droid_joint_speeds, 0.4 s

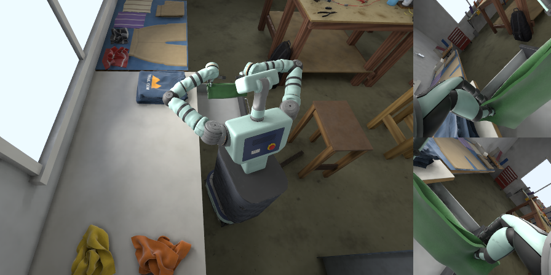R joints 108 64 -69 126 116 -121 141, 490 -127 951, -7 1 -100, 96 -26 -7, 3, tips 4 23 104, 18 36 103, 3 41 106. L joints 97 54 -56 111 102 -107 95, 546 73 950, -6 2 -100, -96 26 7, 1, tips 16 -25 106, 18 -39 105, 3 -38 106. Torso joints 132. Base. Camera -399 516 1932, 48 -23 -85, -35 -94 6

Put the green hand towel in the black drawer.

[-0.24, -0.06, -0.03, -0.09, -0.34, 0.11, -0.10, 1.00, 0.000, 0.000, 0.000, 0.000, 0.000, 0.000, 0.000, 0.000, 0.000, -0.17, -0.13, -0.03, -0.17, -0.29, 0.15, -0.23, 1.00, 0.000, 0.000, 0.000, 0.000, 0.000, 0.000, 0.000, 0.000, 0.000, 0.000, 0.000, 0.000, 0.000]
